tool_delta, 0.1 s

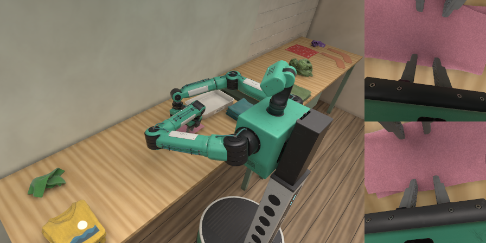R 54 1106 1366, 15 98 -15, -72 0 -70, 30. L 121 1106 1302, -14 98 15, 71 -1 70, 30. Base. Camera 1946, 4 62 78, 100 -6 0

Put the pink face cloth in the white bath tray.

R498500503500500500520 L499500503501500500520 B500500500
